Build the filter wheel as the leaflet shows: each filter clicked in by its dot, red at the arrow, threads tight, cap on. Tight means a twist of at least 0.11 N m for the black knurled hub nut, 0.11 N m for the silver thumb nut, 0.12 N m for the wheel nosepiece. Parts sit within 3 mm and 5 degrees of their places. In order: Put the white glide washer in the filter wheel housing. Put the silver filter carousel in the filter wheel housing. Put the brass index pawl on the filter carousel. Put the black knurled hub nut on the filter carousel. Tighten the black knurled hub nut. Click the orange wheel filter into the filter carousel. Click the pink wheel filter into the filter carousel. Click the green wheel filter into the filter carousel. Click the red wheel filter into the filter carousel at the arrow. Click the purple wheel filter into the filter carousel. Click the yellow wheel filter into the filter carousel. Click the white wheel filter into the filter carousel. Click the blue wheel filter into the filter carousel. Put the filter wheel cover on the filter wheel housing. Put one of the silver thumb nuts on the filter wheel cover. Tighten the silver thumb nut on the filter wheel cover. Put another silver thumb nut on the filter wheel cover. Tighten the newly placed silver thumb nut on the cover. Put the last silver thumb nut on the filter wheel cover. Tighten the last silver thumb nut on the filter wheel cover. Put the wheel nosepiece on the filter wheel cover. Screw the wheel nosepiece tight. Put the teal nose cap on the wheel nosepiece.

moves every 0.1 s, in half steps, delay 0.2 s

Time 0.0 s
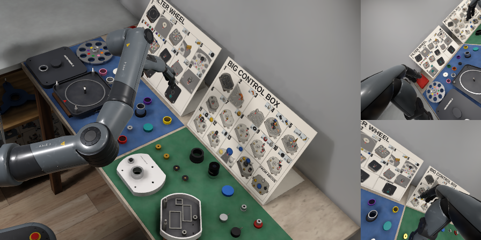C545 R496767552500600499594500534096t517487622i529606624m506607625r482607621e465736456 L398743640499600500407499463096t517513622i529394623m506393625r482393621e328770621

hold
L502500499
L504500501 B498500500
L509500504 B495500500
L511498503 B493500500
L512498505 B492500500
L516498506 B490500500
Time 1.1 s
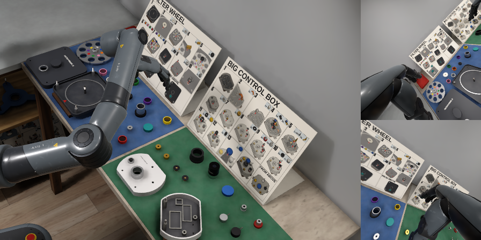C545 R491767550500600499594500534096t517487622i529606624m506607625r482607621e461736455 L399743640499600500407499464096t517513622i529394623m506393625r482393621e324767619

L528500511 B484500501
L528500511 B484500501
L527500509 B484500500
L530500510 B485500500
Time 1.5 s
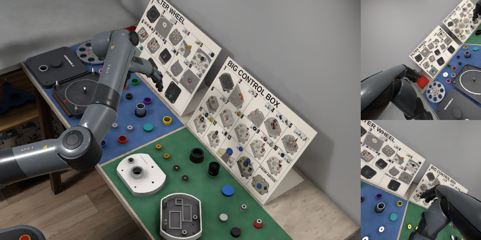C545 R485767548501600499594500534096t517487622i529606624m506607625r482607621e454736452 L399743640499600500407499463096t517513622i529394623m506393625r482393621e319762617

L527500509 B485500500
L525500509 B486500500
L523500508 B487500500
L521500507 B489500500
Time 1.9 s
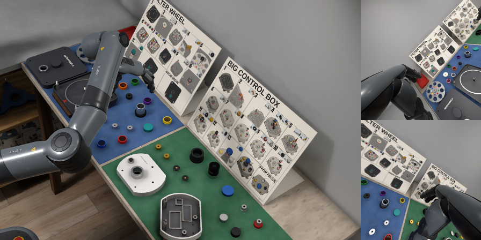C545 R479767546501600499594500534096t517487622i529606624m506607625r482607621e448736450 L398743640499600500407499463096t517513622i529394623m506393625r482393621e314758615

L519500507 B491500500
L514500506 B493500500
L511500503 B495500500
B496500500
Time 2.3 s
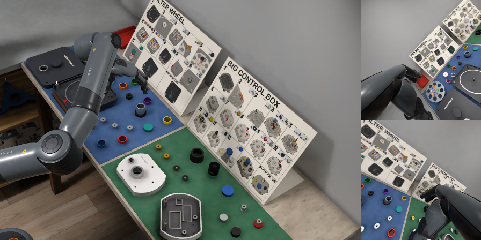C545 R474767544501600499594500534096t517487622i529606624m506607625r482607621e444736448 L398743640499600500407499463096t517513622i529394623m506393625r482393621e310753613

hold
L500500500
hold
hold
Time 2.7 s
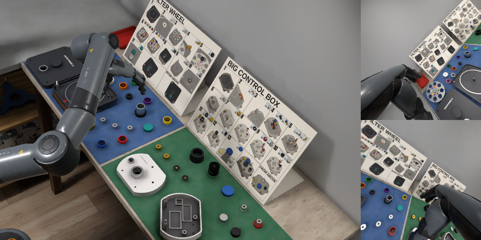C545 R472767543501600499594500534096t517487622i529606624m506607625r482607621e442736448 L398743640499600500407499463096t517513622i529394623m506393625r482393621e309752612

hold
hold
hold
Lm500508500r500502501
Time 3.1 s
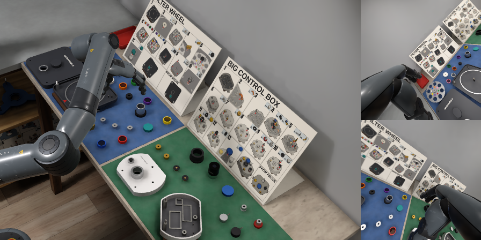C545 R473767543500600499594500534096t517487622i529606624m506607625r482607621e442736448 L398743640499600500407499463096t517513622i529394623m506393625r482393621e309752612

Lm500530495r502525501
Li500501500m500552475r505554485
Lm500550455r504558459
Lm500529459r502537448
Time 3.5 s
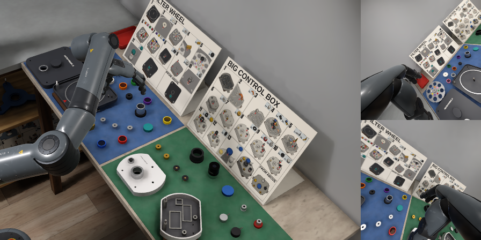C545 R472767543500600499594500534096t517487622i529606624m506607625r482607621e442736448 L398743640499600500407499463096t517513622i529394623m506406624r483401623e309752612

hold
hold
Lm500500498r500500495
R499500498 L500502500t500499500m500500499
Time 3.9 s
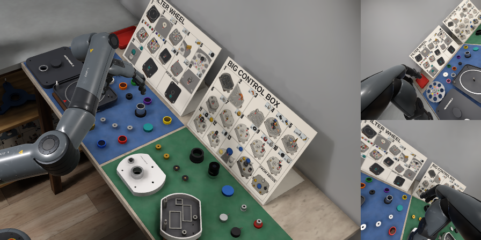C545 R472767543501600499594500534096t517487622i529606624m506607625r482607621e442736448 L398743640499600500407499463071t517513622i529395624m506456577r487460572e309752612

R498500494 L501508498500502500500
R499500488 L505516496500504500500t500498501i500502501
R500502477 L511530495500506500500t500498501
R501504466 L516542491500506500500t500497501i500505501
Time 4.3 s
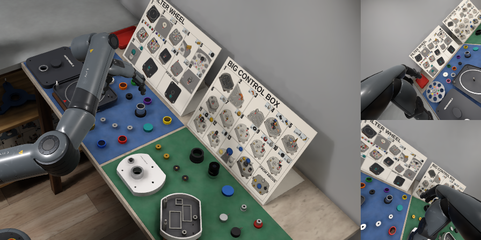C545 R472767543501600499594500534096t517487622i529606624m506607625r482607621e442736447 L398744640499600500407499464071t517513622i529395624m506456575r487460567e309753612

R498504455 L521556488500510500500t500493502i499508502m500500499r500500499
R498502447 L523566485500512500500t500497501i500504500r500499500
R497504438 L525574487500512500500t500493502i500505501
R498506432 L528578488500514500500t500484503i499514502m500500497r500500498
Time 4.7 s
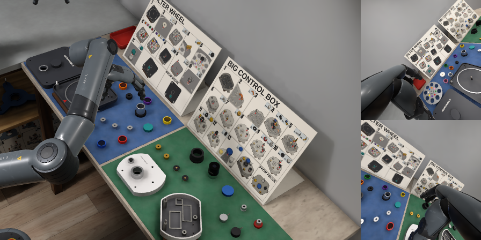C545 R472768536501600499594499534096t517487622i529606623m506607625r482607621e442737440 L402753638499600500405499469063t517508623i528401625m506456575r487460566e308757613

R498508426 L527580486500514500500t500498500i500503500m500500501r500501500e491526498
R497508424 L531578483499516498500t500502498m500500501
R499510421 L540576487499518498500i501496498
R500510419 L551572490500520500500t500499499i500500499
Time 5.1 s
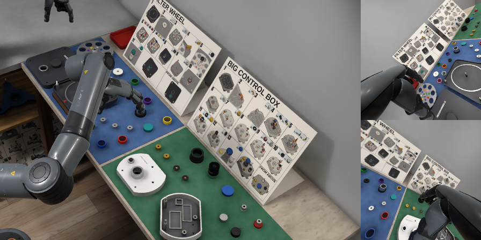C545 R472769522501600500594499534096t517487622i529606623m506607625r482607621e441738426 L408770635498600500402499479046t517497626i527411627m506456573r487460565e307764613

R499510413 L559564494500524500500t500497500i500503500
R497510409 L566552498499526498500t500495500i500505500
R494510412 L569540503499526498500
R496510418 L572534507501526498500t500496500i500504500
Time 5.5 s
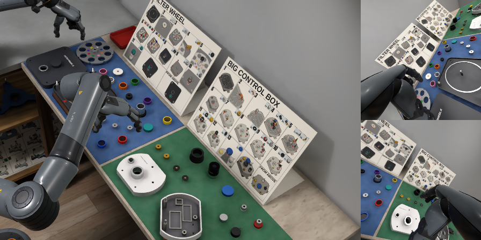C545 R471772504501600500594499534096t517487622i529606623m506607625r482607621e434740409 L418786633498600500400498494051t517500624i528409625m506456575r487460566e311762614

R498508419 L577530508501528498500t500496500i500504500
R500506419 L579526509499530498500t500496500i500504500
R498506419 L579524507499532498500t500497500i500503500
R496506420 L578526505501532498500t500497500i500503500
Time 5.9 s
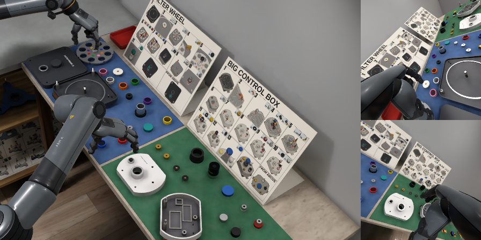C545 R471774485501600500594499534096t517487622i529606623m506607625r482607621e422740393 L433794634498600500401498515043t517495624i527414625m506456575r487460566e327768617

R497506424 L576536506502528499500
R497508430 L572546507502526499500t500498500i500502500
R497508437 L555556505502520499500t500498500
R496506443 L538560504502514499500t500497500
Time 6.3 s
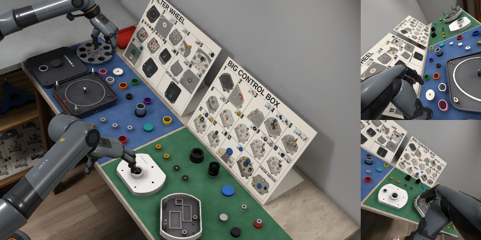C545 R470775468501600499594499534096t517487622i529606623m506607625r482607621e406738382 L450800636499600500407499537038t517491624i527418625m506456575r487460566e351774614

R497504451 L519558503t500494500i499509499m500500499r500499499
R497504461 L506548500501502498500t499500500i500501500m500500501r500499500
R499504473 L499536498t499500500i500498500m500500501r500500501
R500502484 L499522498t500501500
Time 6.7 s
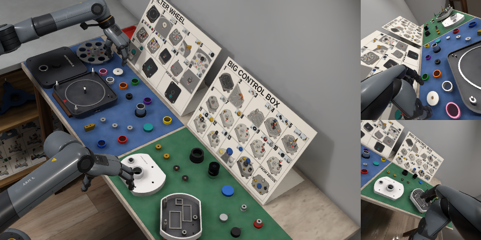C545 R470777456501600499594500534096t517487622i529606623m506607625r482607621e393734378 L460813636499600500412499548032t517488624i526421625m506456574r487460566e364777609

R502500491 L502510499
R501500496 L500504500
hold
hold
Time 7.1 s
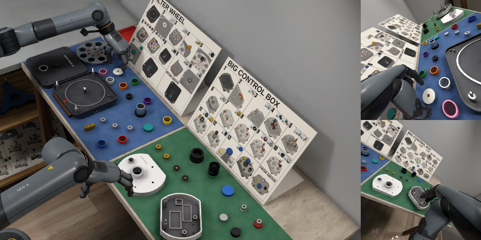C545 R470777452501600499594500534096t517487622i529606623m506607625r482607621e389734377 L460818636500600501412499548033t517488624i527420625m506456575r487460567e363779609

hold
hold
L500504500
L500508500
L501514498
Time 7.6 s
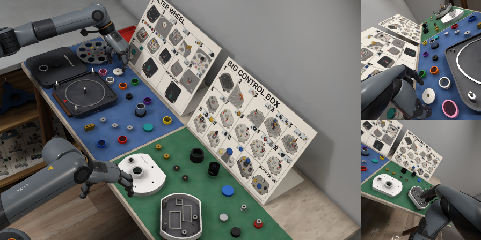C545 R470777451501600499594500534096t517487622i529606623m506607625r482607621e389733377 L460818636500600501412499548033t517488624i527420625m506456575r487460567e363779609

L503518497
L504520499
L502520501
L502514499
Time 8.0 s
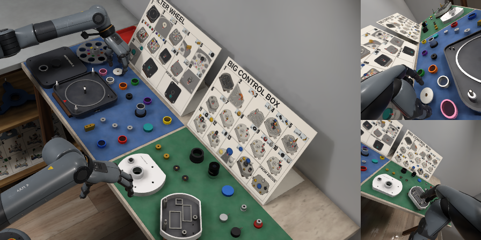C545 R470777451501600499594500534096t517487622i529606623m506607625r482607621e389733377 L460822636499600501412499548033t517488624i527420625m506456575r487460567e363781608

L501508498
L499504498
hold
hold
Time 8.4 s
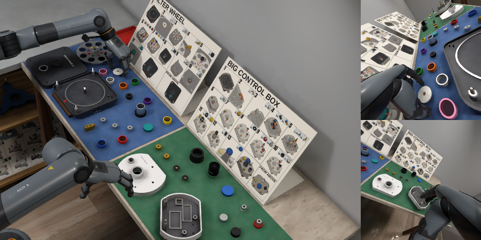C545 R470777451501600499594500534096t517487622i529606623m506607625r482607621e389733377 L461825636499600501412499548033t517488624i527420625m506456575r487460567e364782608

Lt500497500i500503500
Lt500491500i499508500
Lt500498500i500501500
Lt500494499i500505499m500500498r500500499
Lt500497500i500504500m500500499r500499500
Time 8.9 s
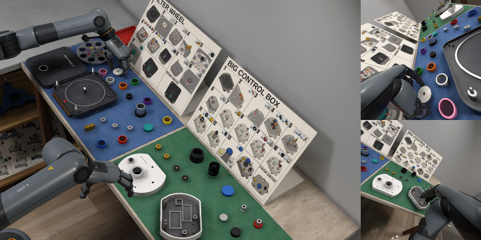C545 R470777451501600499594500534096t517487622i529606623m506607625r482607621e389733377 L461825636499600501412499548026t517483624i526425625m506456575r487460567e364782608

Lt500496500
Lt500501500i500499500m500500501
Lt500497499i500503499r500500499
Lt500493499i499507499m500500497r500500497
Lt500490498i499509498
